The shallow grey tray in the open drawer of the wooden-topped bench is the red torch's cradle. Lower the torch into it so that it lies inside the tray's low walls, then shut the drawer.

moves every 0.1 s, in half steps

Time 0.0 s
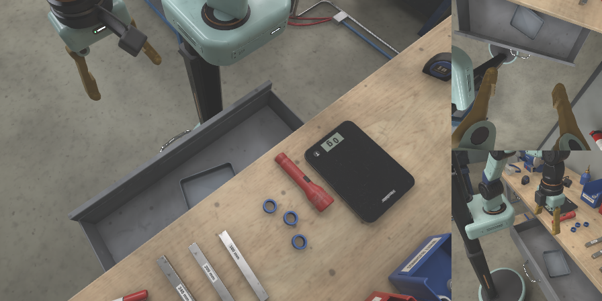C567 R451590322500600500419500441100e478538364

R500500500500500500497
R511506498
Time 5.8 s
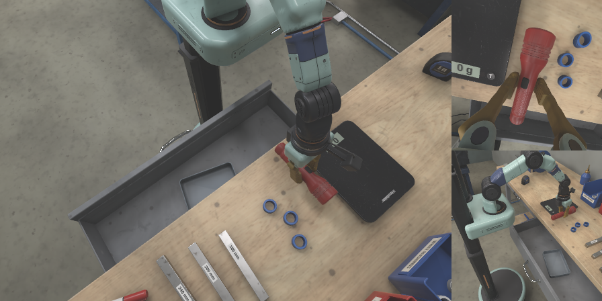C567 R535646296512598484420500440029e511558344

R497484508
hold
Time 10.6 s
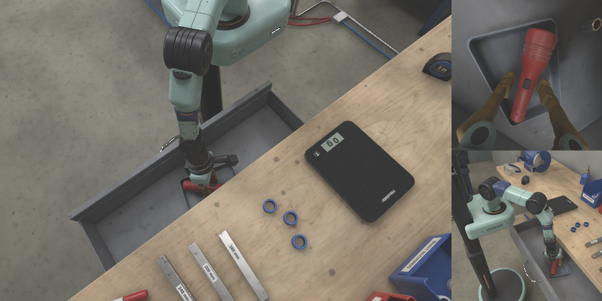C567 R478692300512596476484478404042e477588334

R497440508500502500503
R491430515500506498493
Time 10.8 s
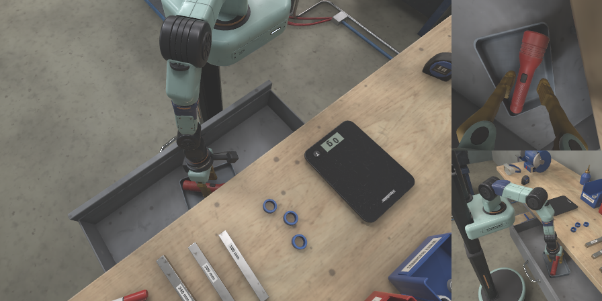C567 R478685300511596475483478404042e477582334

R481420527501514492500
R471416542502522488482
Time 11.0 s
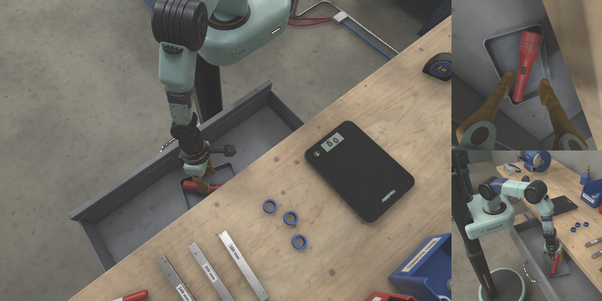C567 R476677302512596475478478405045e475573336

R460424556503530484500
R452438567505532485484
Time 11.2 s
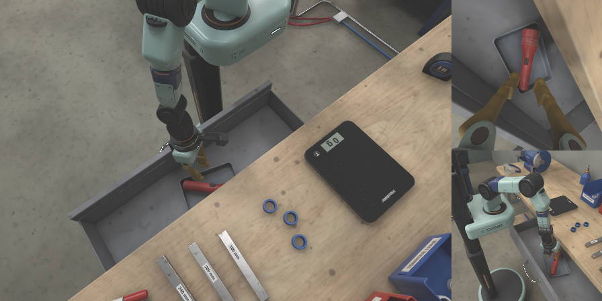C567 R472669307514595474468479408027e472565341

R447460576505534483500
R443478584505534483492
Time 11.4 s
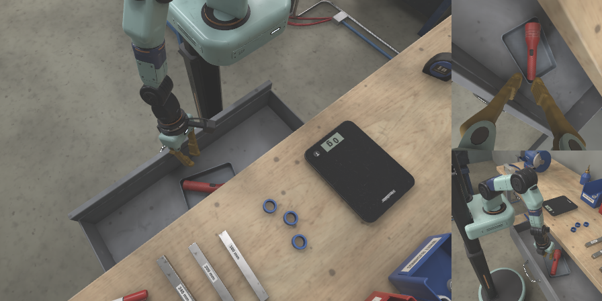C567 R466664315517595473456483412019e466560346

R441494587505536483500
R438502589505536483496
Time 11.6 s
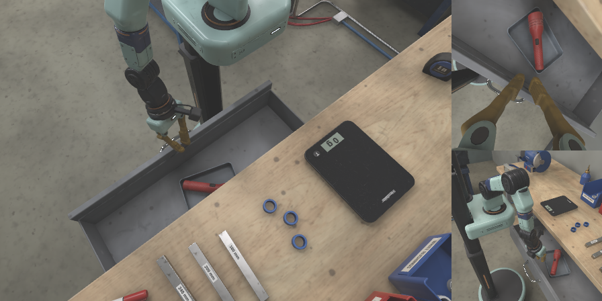C567 R460662324519594471444487418011e460559352

R436514589505534483500
R439528585505532485495
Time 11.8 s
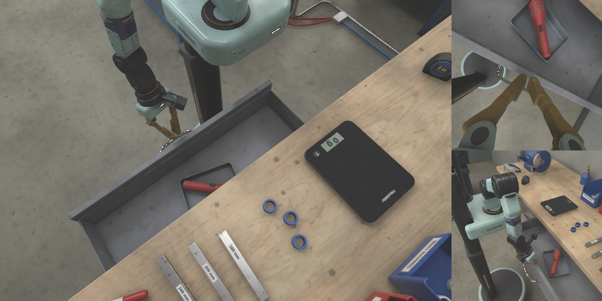C567 R454663333522593470434491426003e453560359

R450556569506530487500
R465582549506524491500
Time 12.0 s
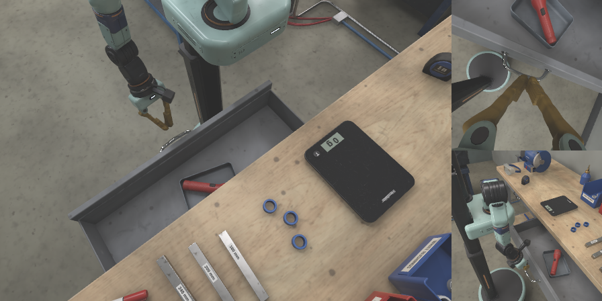C567 R448668340523592468426496433000e447565365

R479596527505516495500
R490594511503510496500
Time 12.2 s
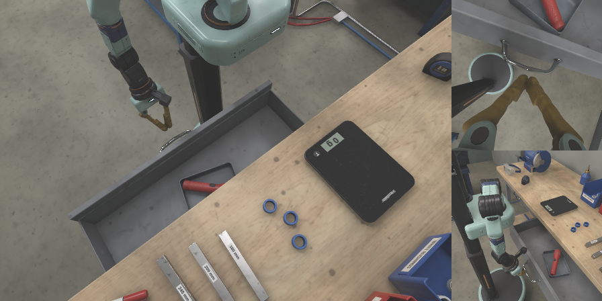C567 R446678343524591468422499438000e443575367

R503572494502508498500
R515546482
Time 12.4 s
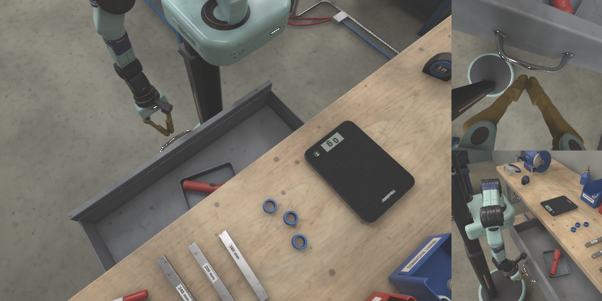C567 R446686343525591467420500440000e442583366

R524522467500502500500
R532510457496500497500
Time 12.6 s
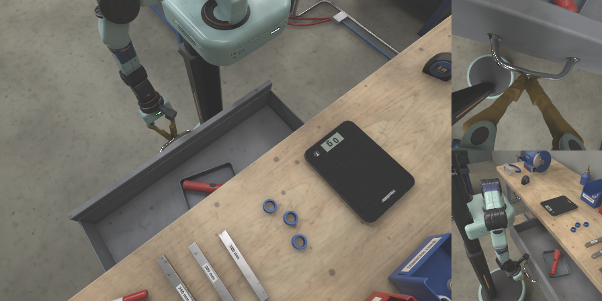C567 R448689340524591468420500441000e443585364

R545502439489500492500
R555500424484500489500
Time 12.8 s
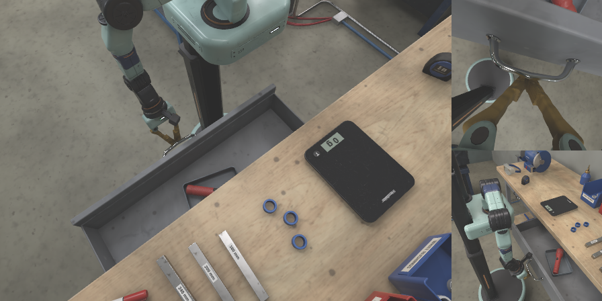C567 R451690337526590466420501441000e444586360

R563500415480500485500
R563498415478500484500
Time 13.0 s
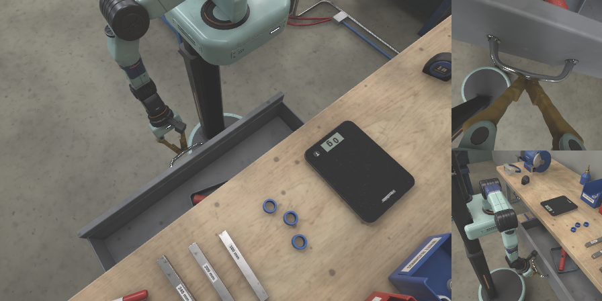C567 R458690327531586459420500440000e447589356

R563498417478500484500
R563496417478500484500
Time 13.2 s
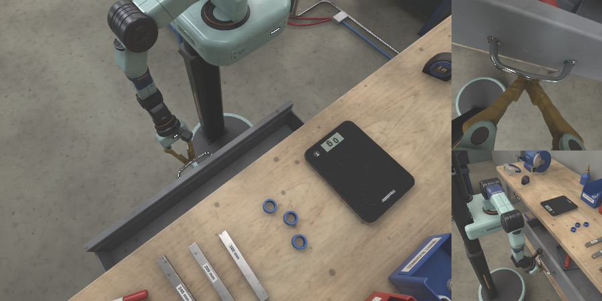C567 R463690320534582454420500441000e451592351

R563496417480500485500
R563494415480500485500
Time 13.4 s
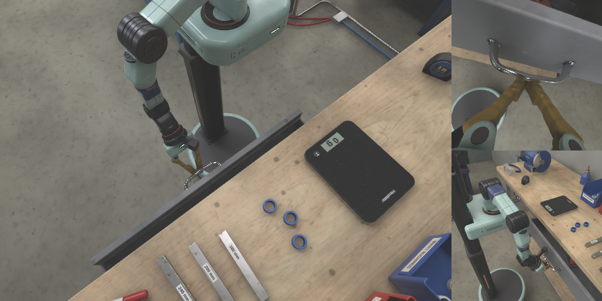C567 R471691309539576448420501441000e455596347

R560494419480500487500
R557494424480500487500
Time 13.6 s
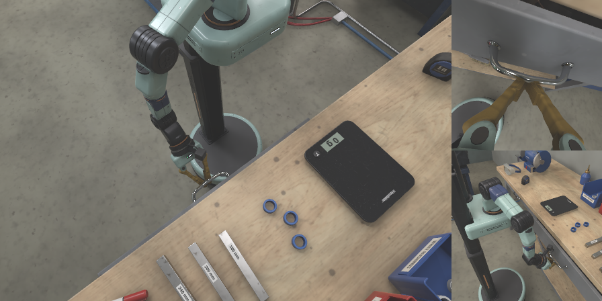C567 R477691301543570443420500441000e460600344

R544494441484500487500
R532494457488500490500
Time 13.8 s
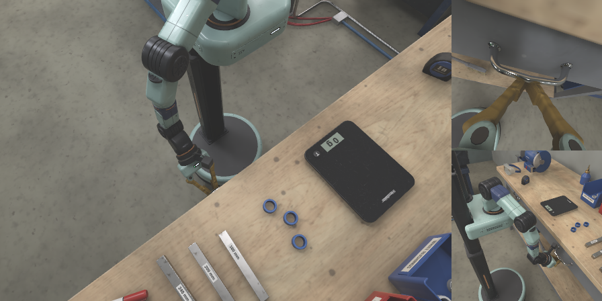C567 R483691294546565439420501441000e464604343

R521494471491500494500
R518494477494500497500
